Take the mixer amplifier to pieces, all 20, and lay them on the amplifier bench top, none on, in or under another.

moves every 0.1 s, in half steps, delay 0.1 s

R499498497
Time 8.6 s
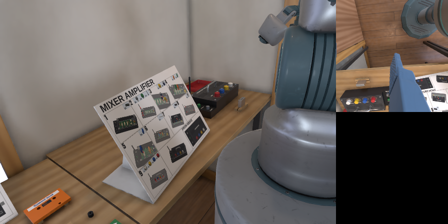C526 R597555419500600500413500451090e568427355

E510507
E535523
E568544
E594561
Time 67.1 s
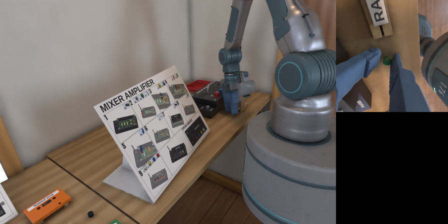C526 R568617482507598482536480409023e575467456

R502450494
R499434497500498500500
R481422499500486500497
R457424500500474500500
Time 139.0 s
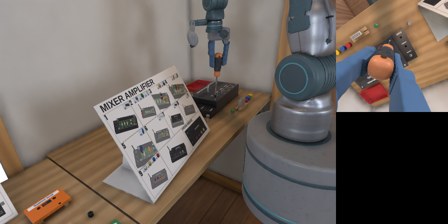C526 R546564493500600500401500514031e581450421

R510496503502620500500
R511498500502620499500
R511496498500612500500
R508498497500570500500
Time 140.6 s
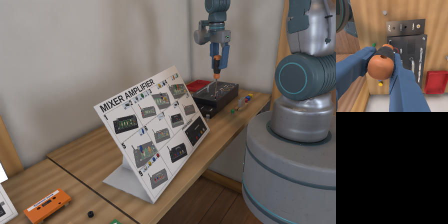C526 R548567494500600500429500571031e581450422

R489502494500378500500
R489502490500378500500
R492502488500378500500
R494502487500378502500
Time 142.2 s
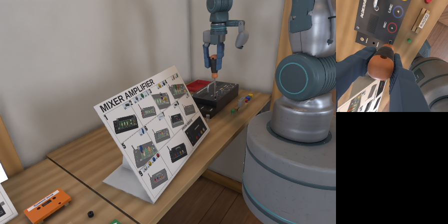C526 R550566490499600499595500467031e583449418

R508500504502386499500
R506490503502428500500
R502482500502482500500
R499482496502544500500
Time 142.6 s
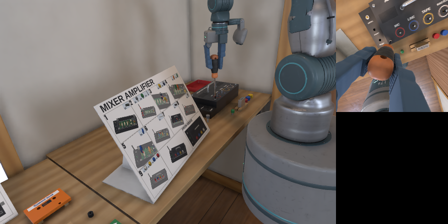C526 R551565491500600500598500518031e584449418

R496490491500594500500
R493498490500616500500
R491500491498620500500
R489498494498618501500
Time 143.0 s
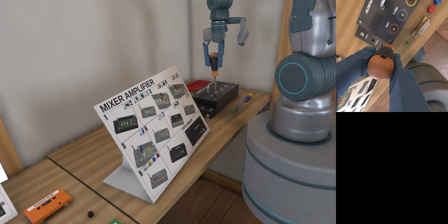C526 R549564489500600500583500444031e584449417

R488496496498620501500
R490496499500620500500
R490496501500620500500
R490496505499620502500
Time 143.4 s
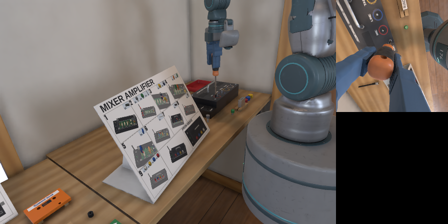C526 R547564489500600500508500400031e583449417

R491498507500620502500
R497498507500620500500
R500498506500620500500
R500496507500620500500
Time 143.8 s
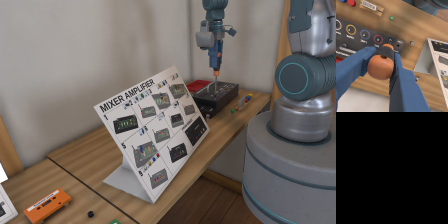C526 R546564491500600500427499432031e582449419

R503496508500620500500
R505498507500620500500
R507500504502620501500
R510498503502620500500
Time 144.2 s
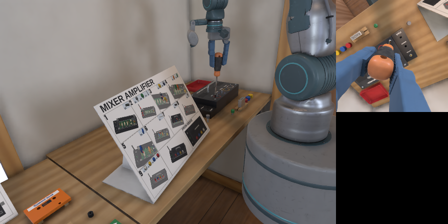C526 R546564493499600500401499514031e582450420

R510496503500620500500
R511496500500620500500
R511496498500612500500
R508496497500570500500
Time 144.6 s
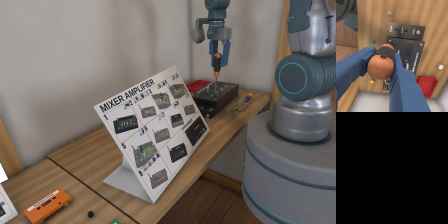C526 R548564494499600500448499585031e582450420

hold
R501498498501504498500
hold
R500496496500500500500
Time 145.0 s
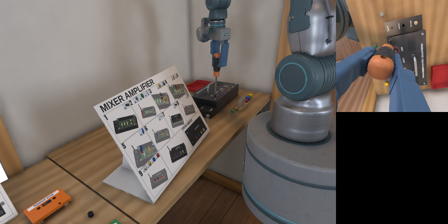C526 R549564494500600501458500591031e582450420

R502498496500508500500
R506502496500550500500
R511506494499586502500
R509510496499566502500
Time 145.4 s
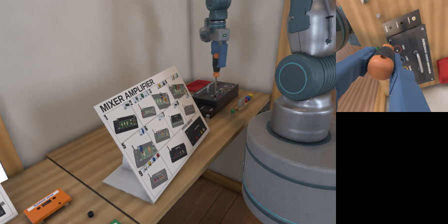C526 R550565494499600500490500600031e583450420

R504512498500516500500
R496508502500454498500
R492504502502406498500
R490504501502382500500
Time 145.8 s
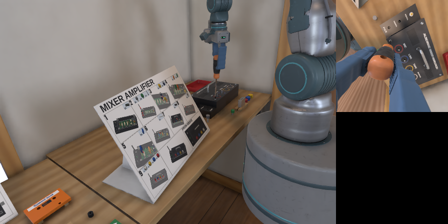C526 R549566494500600500467500594031e582450422

R490504499500378500500
R488504497500378500500
R489504494500378500500
R490504492501376502500
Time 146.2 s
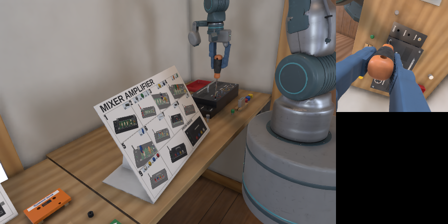C526 R547566494500600500406500533031e581450422

R490502491501376502500
R493502489500378500500
R493502487500378500500
R499502485501378503500
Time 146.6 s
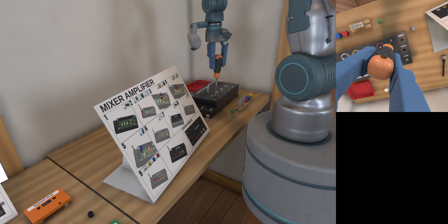C526 R545566492501600500415500447031e581450421

R501502484501378503500
R503502486500378500500
R506504487500378500500
R509504488500378500500
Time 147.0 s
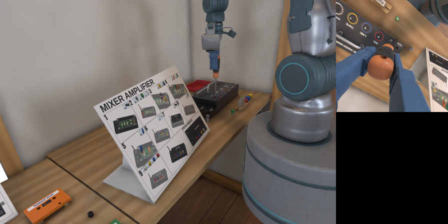C526 R546566490500600500489500401031e582449419

R511504489500378500500
R511502491500376500500
R513502494500376500500
R512502496500378500500
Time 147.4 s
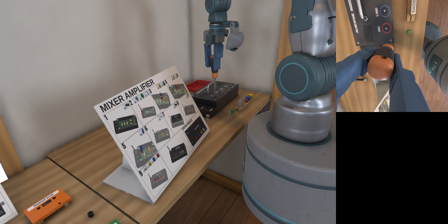C526 R548566489499600500571501430031e583449418

R513502499501378499500
R510502501502378499500
R510502503500386500500
R506500501500428500500
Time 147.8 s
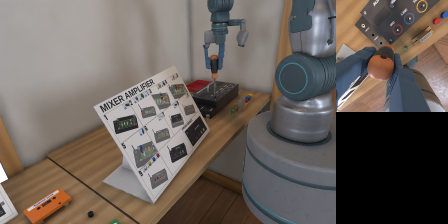C526 R550566490499600500600501509031e583449418

R502496498500472500500
R501492496
R500486498
R500480498
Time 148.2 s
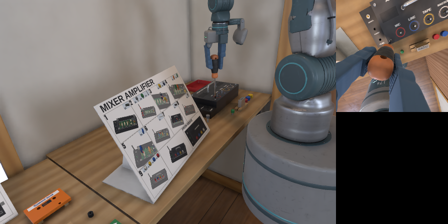C526 R551565490500600500598500521031e584449417

R500480498
R500486498
hold
R500496498
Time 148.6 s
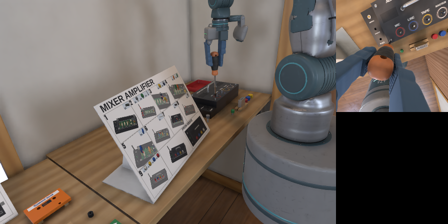C526 R551563490500600500598500521031e584449416

hold
R500494498500502500500
R498486498500508500500
R496478499500520500500
R494476501500548500500
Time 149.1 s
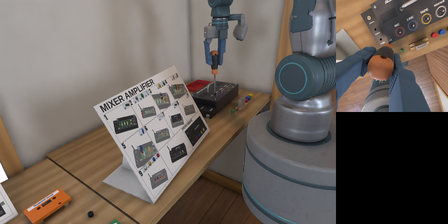C526 R550561490500600500599500514031e584448415

R489480507500578500500
R484484512500596500500
R482488513498602500500
R482490515500604500500
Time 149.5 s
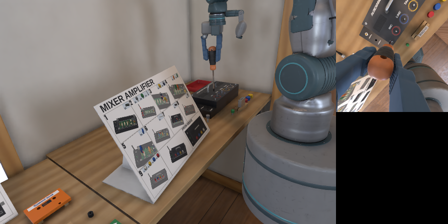C526 R547557493500600500587500450031e583449417

R481490515500604500500
R482492516501604502500
R481494515500606503500
R479496514499606502500
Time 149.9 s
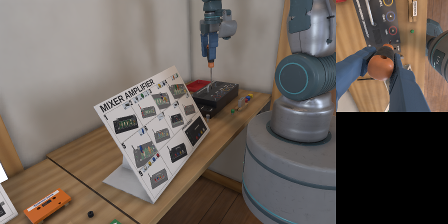C526 R543556497500600500526500403031e581450420

R480496513500604500500
R481496515500604500500
R482498516500606502500
R482498516501606502500
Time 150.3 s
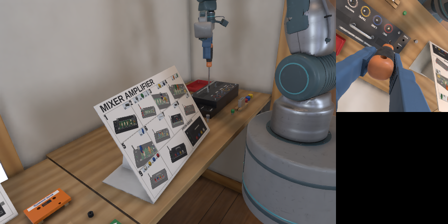C526 R538556500500600500450500413031e579451424

R481498515500606500500
R479498516500604500500
R481500515502604501500
R481500515502606501500
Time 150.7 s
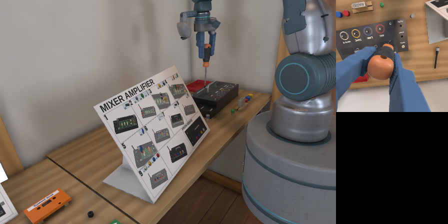C526 R534557504500600500403500474031e576453428

R481500516499606502500
R481502515500606502500
R482506515500606500500
R482506515500604500500
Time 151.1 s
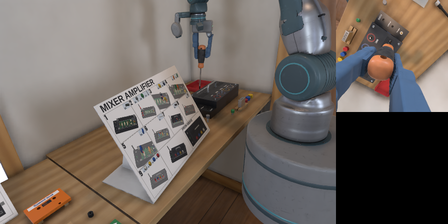C526 R530558508499600500414499551031e573455432

R483508515500602500500
R482508513500598500500
R485512509500588500500
R488514505502562501500
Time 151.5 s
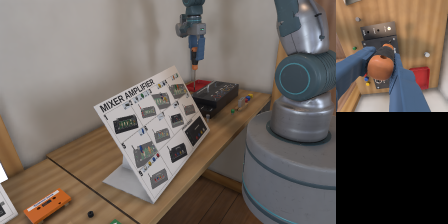C526 R526560512499600500469500595031e570457436

R493516502502538501500
R498516500500518500500
R498514498500506500500
R501508496
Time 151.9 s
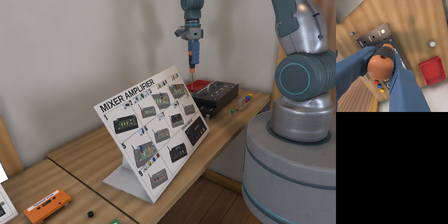C526 R525564512499600500486500599031e569458438

R501500496
R501496496500500500500
R500496498
hold
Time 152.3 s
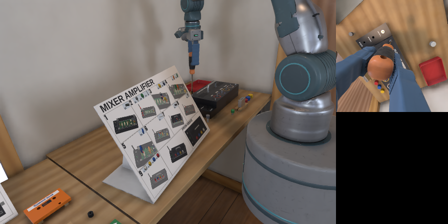C526 R525565512499600500486500599031e569458438

R502500498500502498500
R502504498
R500510500
R500512500500492500500
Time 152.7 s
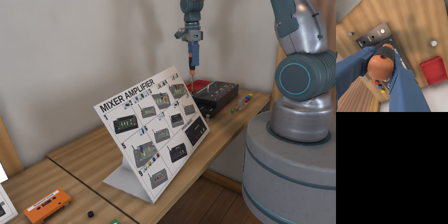C526 R525566513500600500487500599031e568458439

R496508499500450500500
R492502501500406500500
R490502499500384500500
R488502496500378500500
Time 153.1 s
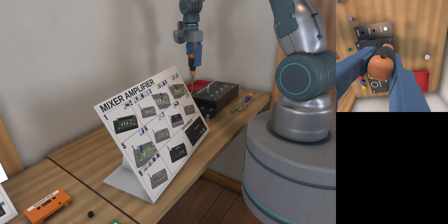C526 R524567513500600500435500576031e567459440

R491502492500378500500
R491500492500378500500
R493500488498380501500
R495500487498380500500
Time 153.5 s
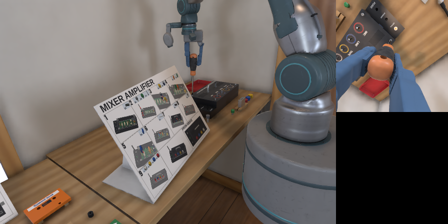C526 R521567512500600501400500496031e566459440

R497502484498380500500
R500502484499380498500
R502502483499378497500
R505502485498378499500
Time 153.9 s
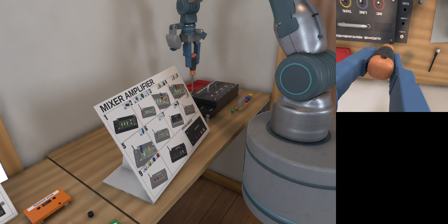C526 R521567510499600501441501419031e567458438

R508502487499380498500
R510502489498380496500
R511502492499380496500
R512500494500380498500
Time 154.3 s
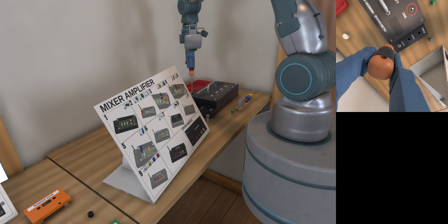C526 R522567508499600500526501403031e568458437

R514500495501380498500
R514500499501380498500
R513500500501380498500
R511500502502380499500
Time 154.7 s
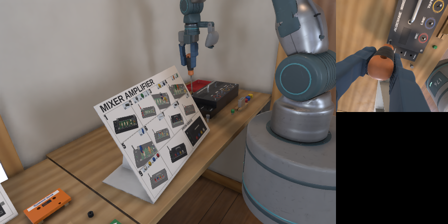C526 R525567508499600499592501460031e569457437

R511502504502380499500
R507500505502388500500
R504490504502428498500
R500482500502482499500
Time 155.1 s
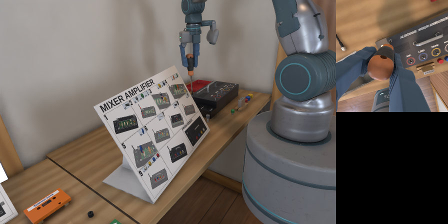C526 R526567509500600499594500533031e569457437

R499482496502546501500
R499490491500594500500
R496496491500616500500
R492498490500620500500
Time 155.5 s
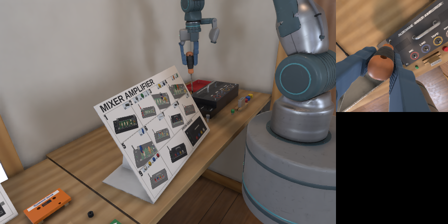C526 R525565508500600500597500478031e569457436

R490498492500620500500
R488496494498618501500
R489496496498618501500
R490496500500620500500
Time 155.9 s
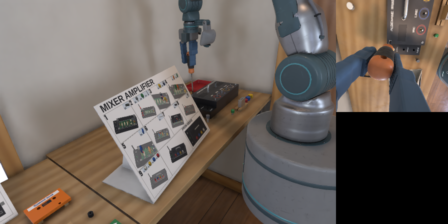C526 R523565508500600500544500410031e568457436

R492496503500620500500
R493498504500620500500
R496498506500620502500
R497496507502620502500
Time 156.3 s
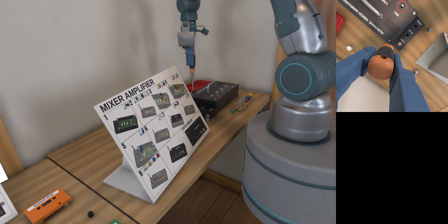C526 R521565509500600499457499410031e567458437

R500496509502620499500
R499498508500620500500
R502498507500620500500
R505498504502620501500
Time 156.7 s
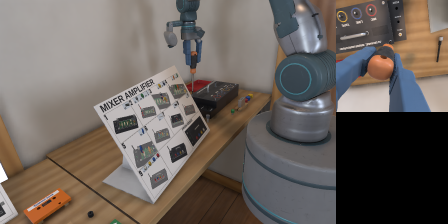C526 R521565511500600499403500477031e567459439

R507498504502620500500
R508496504500620500500
R511496502500620500500
R511498499502612499500
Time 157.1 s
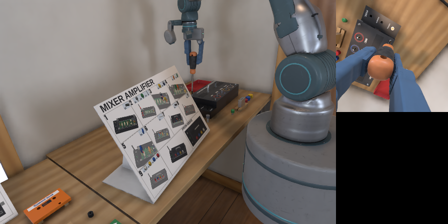C526 R523565513500600500422500562031e567459439

R508498497502570499500
R503496497500526500500
hold
hold
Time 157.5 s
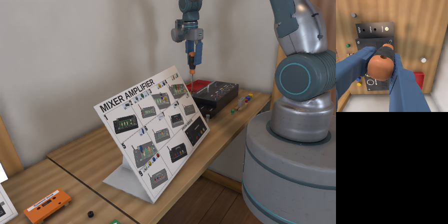C526 R524565513500600500445500583031e568459439

R507500497500550500500
R512504496500592500500
R511510496500570500500
R503512497500516500500
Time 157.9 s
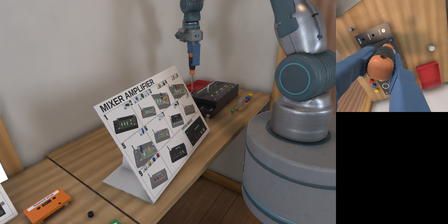C526 R525566513500600500485500599031e568458439

R496508499500454498500
R492502501500406498500
R489502501500382500500
R488502498500378500500
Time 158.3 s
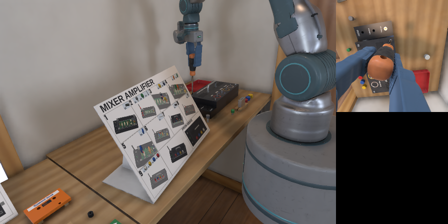C526 R524567513500600500435500576031e567459440

R488502495500378500500
R488502491500378500500
R491502489500378500500
R493504485500376500500
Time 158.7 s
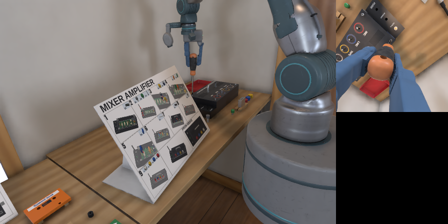C526 R521567512501600501400501497031e566459440

R496504484498376500500
R500504485498378499500
R503504486498378499500
R505502485498378499500
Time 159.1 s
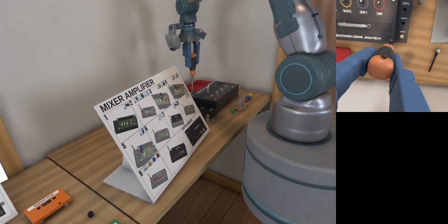C526 R521567510500600501441501420031e566459438

R508502487499378498500
R510502487499378498500
R512502490500378498500
R512502492500378498500
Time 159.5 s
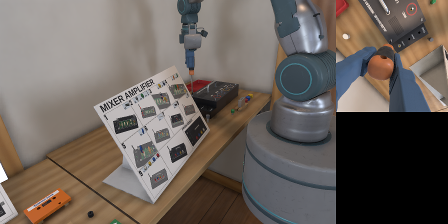C526 R522567508499600501526501403031e568458437

R514502495499378498500
R514502499501378498500
R513504500501378498500
R512504503503378498500
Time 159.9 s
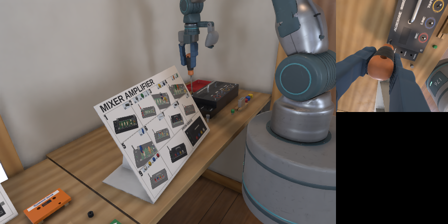C526 R525567508499600499592501460031e569457437

R510504507501378497500
R508502509502386500500
R506492504502428500500
R502484499504480499500
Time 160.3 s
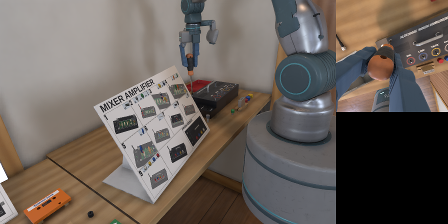C526 R526567509500600499595501533031e569458438

R498482493503544499500
R496488488500594500500
R492494490500616500500
R490496492500618500500
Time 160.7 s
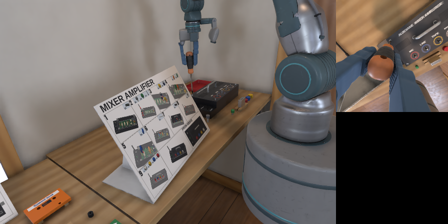C526 R525565508500600500597500477031e569457436

R490498492500618500500
R490498494500620500500
R490496497500620500500
R490496500499620502500
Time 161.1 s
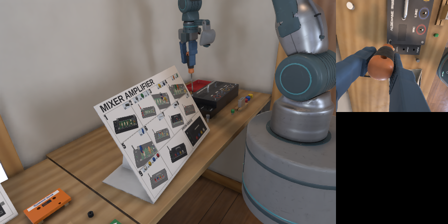C526 R523565508501600500544500410031e568457436

R490498502501620503500
R492498506502620500500
R494498508500620500500
R498496509500620500500
